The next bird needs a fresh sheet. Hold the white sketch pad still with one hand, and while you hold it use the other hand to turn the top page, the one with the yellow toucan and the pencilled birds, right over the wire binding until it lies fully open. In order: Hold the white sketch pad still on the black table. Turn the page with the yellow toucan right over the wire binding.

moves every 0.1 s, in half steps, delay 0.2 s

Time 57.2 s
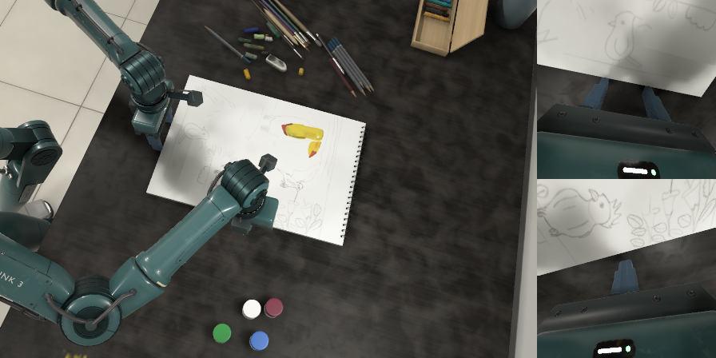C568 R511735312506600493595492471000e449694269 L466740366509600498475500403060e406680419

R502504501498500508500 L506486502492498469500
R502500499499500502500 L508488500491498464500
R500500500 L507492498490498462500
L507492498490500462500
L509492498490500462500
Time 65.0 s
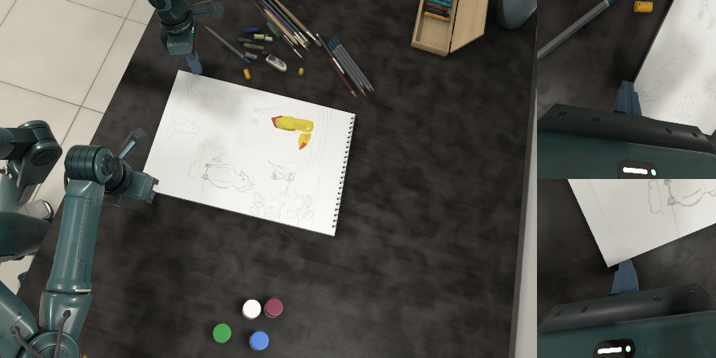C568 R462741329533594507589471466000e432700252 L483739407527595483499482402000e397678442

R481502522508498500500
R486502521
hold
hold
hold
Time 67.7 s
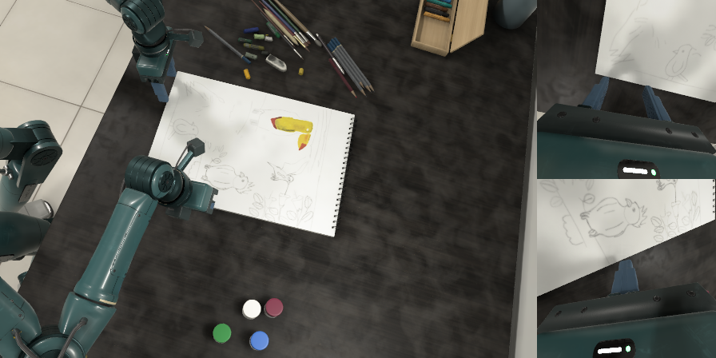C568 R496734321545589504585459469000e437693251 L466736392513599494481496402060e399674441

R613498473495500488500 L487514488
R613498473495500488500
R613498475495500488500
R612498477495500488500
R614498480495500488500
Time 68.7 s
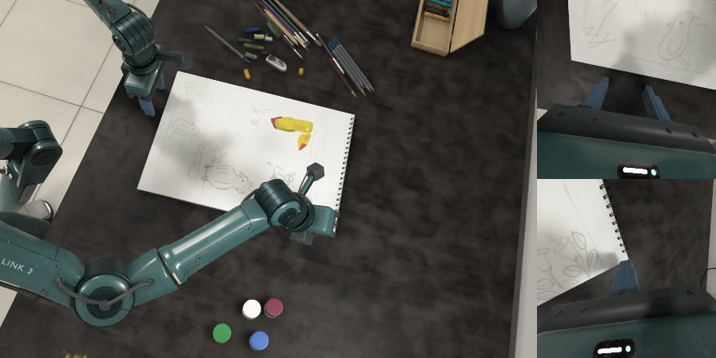C568 R554733308558582498578444472000e453691275 L461740387509600498477500403060e400674438

R537530510
R514532510
R493524509
R480514505
R470508502
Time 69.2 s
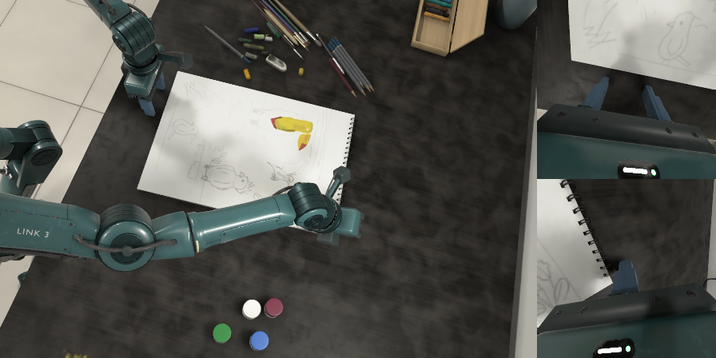C568 R565739309558581497578444473000e460685294 L461740387509600498477500403060e400674438

R468508495
R474508495
R485508496
hold
hold
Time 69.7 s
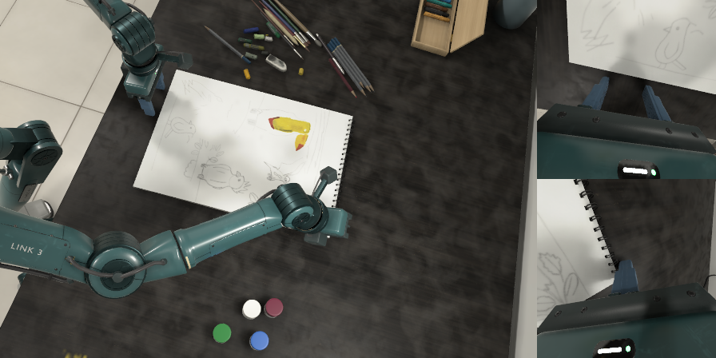C568 R560739309559580497577442473000e457690285 L461740387509600498477500403060e400674438

R493508496
R487508494
R486508492
R490506491
R498492491
R499474489499500504500
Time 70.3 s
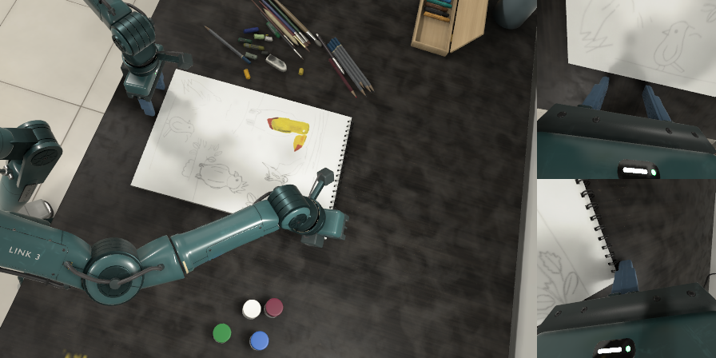C568 R558739308559580498577442473000e456691282 L461740387509600498477500403060e400674438

R476460497499500512500
R444464507497500524500e495492480
R420478511495500532500e495498482
R409494514496500538500
R403504514495500540500
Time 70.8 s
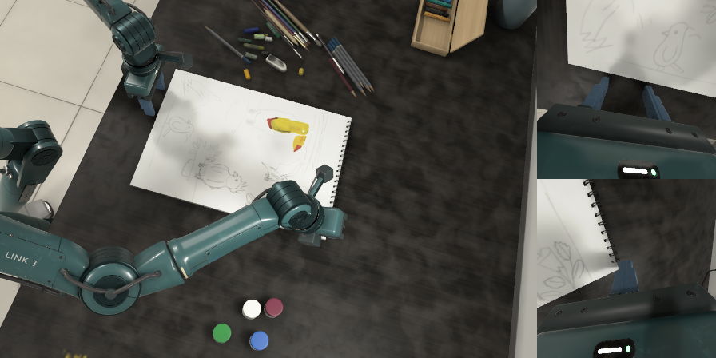C568 R553733307552585497582449473000e456689278 L461740387509600498477500403060e400674438

R399510513495500542500
R399518513495500542500
R401524514495500540500
R408528512496500538500
R420530511495500534500
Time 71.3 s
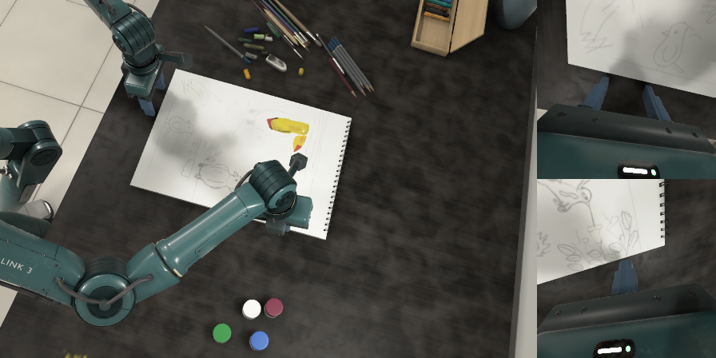C568 R528733311520598493594479474000e454690275 L461740387509600498477500403060e400674438

R450520509498500522500
hold
hold
hold
R498502499 L507502498500504500500
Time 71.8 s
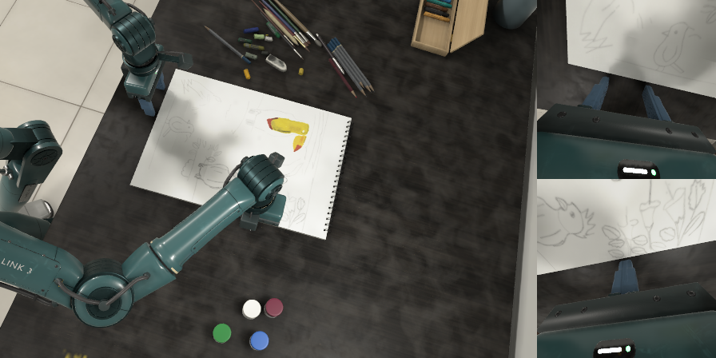C568 R512739313498599490596500474000e453692275 L461740387509600498477500403060e400674438

R496502499 L512504495
R493502496 L510504494
R493502496 L507500498500502500500
R493502496 L504496499
R495506496 L504492499499500498500
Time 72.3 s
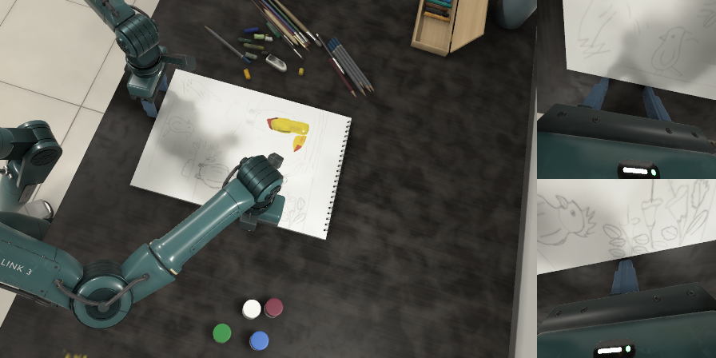C568 R511739313497599490596500474000e452693274 L462740386508600498475500403060e401674437

R499508498498502501500 L502488499496500491500
R500510500 L504484499495500480500
R499508502500500500500 L508486500492498471500
R498506499 L509488498491498464500
Re497508503 L509490498490498462500
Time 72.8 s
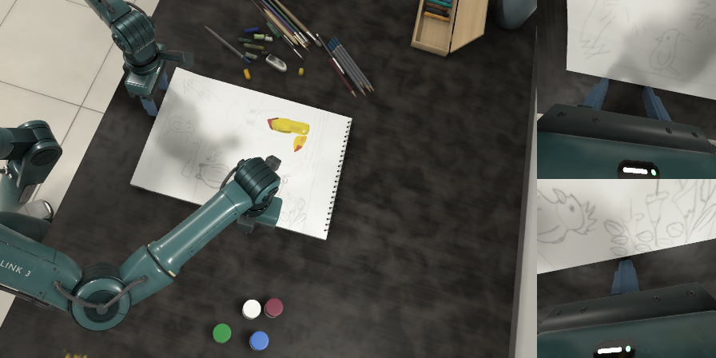C568 R510740313497599489596500473000e452693274 L463738386515599496474500403060e400673439

L507492498490500462500
L509494498490500462500
L511496499490500462500
L511498499490498462500
L511502499490498462500
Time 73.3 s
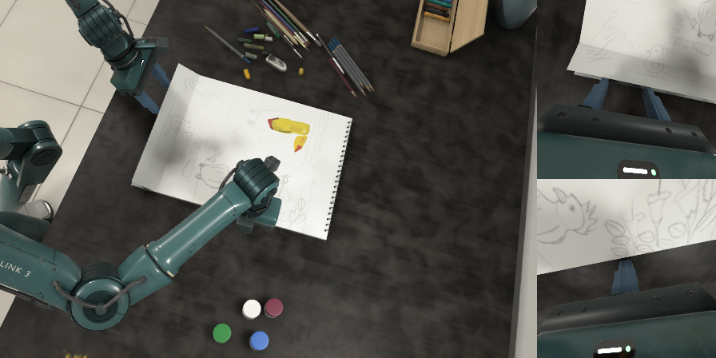C568 R510741313497599490596500473000e451694274 L466735386547587488474500403060e391676450

L509504496490500462500
L509506496489500464500
L506504500494500476500
hold
hold
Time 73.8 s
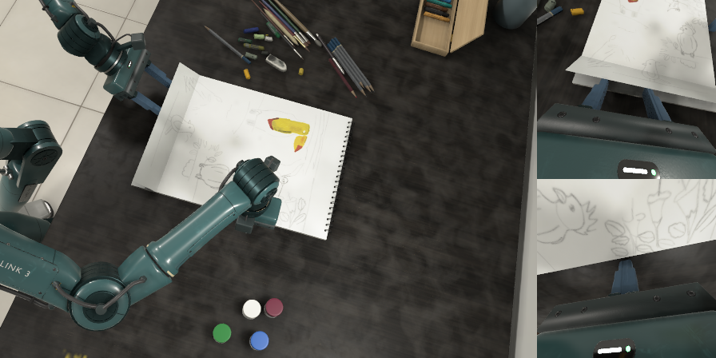C568 R510741313497599490596500473000e451694274 L468736385573565481474500403060e382687455

hold
hold
hold
L502500501
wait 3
L502504499
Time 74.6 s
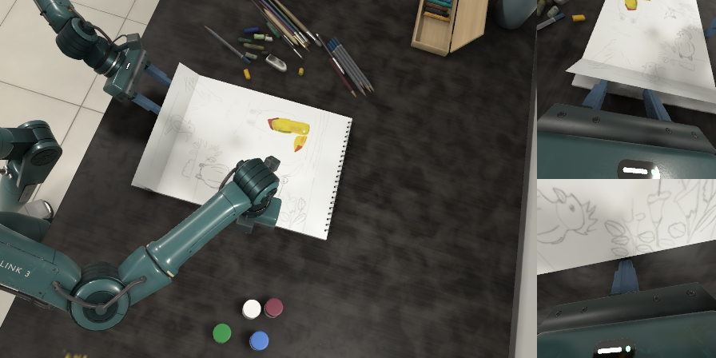C568 R510741313497599490596500473000e451694274 L468736385576562480474500403060e380689455

L502508499
L502514499
L500514500
L500514500
L498514501
L498514501
